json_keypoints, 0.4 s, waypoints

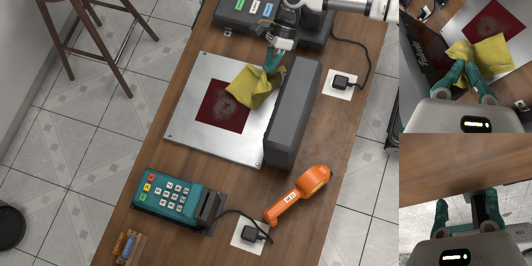R 399 46 58, 1 0 -100, 0 -100 0, 72. L 642 449 126, 12 71 -69, 57 -62 -53, 2. Camera 437 1037 1256, 26 -29 -92, -92 -36 -14
{"right": {"points": [398.4, 45.9, 178.5, 399.1, 91.9, 58.4, 399.1, -0.1, 58.5]}, "left": {"points": [627.0, 363.5, 209.7, 648.2, 441.7, 120.5, 635.5, 455.5, 132.3]}}

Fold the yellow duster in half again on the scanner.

{"right": {"points": [398.5, 46.0, 178.4, 399.2, 91.9, 58.4, 399.2, -0.1, 58.4]}, "left": {"points": [634.1, 364.8, 191.2, 664.5, 442.2, 103.8, 648.4, 457.3, 115.1]}}
